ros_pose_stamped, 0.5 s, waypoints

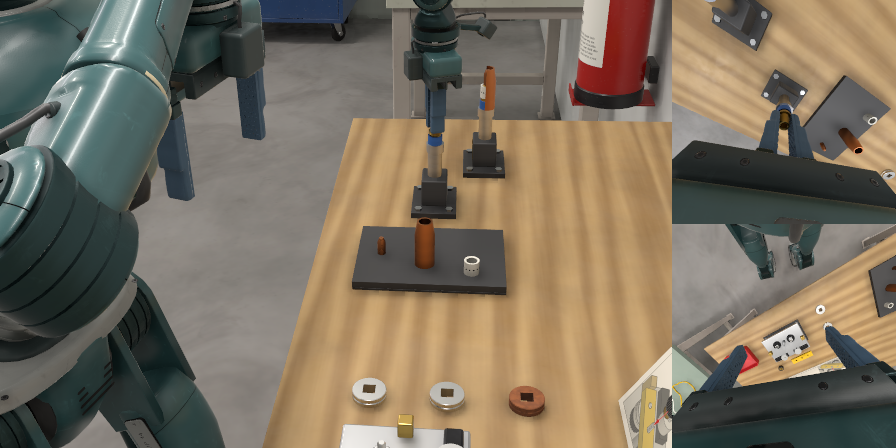R 285 -45 372, 0 0 -100, 0 100 0, 110. L 277 558 145, 0 1 -100, 57 -82 0, 14. Base. Camera 667 -611 695, -38 78 -51, 91 41 -4
right_pose: {position: {x: 0.2849, y: -0.0445, z: 0.3723}, orientation: {x: 0.000, y: -1.000, z: 0.000, w: 0.001}}
right_gripper: {position: 0.1100}
left_pose: {position: {x: 0.2772, y: 0.5584, z: 0.1452}, orientation: {x: -0.953, y: -0.301, z: -0.003, w: 0.003}}
left_gripper: {position: 0.0136}
base: {forward: 0.0000, left: 0.0000, turn_left: 0.000}

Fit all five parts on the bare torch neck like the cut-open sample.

left_pose: {position: {x: 0.2772, y: 0.5586, z: 0.1457}, orientation: {x: -0.954, y: -0.301, z: -0.003, w: 0.003}}
left_gripper: {position: 0.0291}
base: {forward: 0.0000, left: -0.0002, turn_left: -0.001}
